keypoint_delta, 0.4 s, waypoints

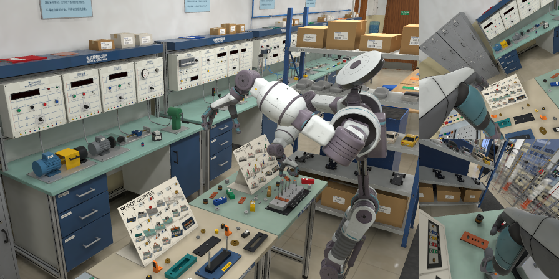R 532 1134 2417, -1 99 11, 99 -1 14, 22, tips 24 29 133, 25 88 135, 9 54 93. L 54 525 1613, 0 100 0, 92 0 -40, 119, tips 21 14 152, 30 -130 154, 6 -130 154. Base. Camera 1169, 0 34 94, 100 0 0

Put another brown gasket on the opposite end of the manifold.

R512539499492500497500501504t500500500i500500500m500500500 L501500500 B500500500
